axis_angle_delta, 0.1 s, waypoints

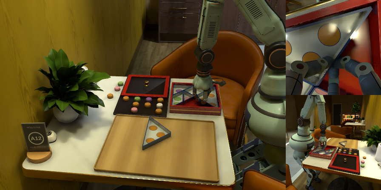R 253 -37 780, -4 -8 -100, 58 81 -9, 0, tips 0 -9 146, 5 4 146, -5 4 146. Base. Camera 153 1219 1538, 26 -82 -50, -96 -29 -2

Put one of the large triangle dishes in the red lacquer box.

position: -0.2 -0.3 0.0; rotation: 0.45 0.89 -0.05 0.4; gripper: 2.4; thumb: 0.0 2.2 -1.4; index: -2.5 -1.5 -2.2; middle: 2.6 -1.6 -2.3
base: 0.0 0.0 0.0
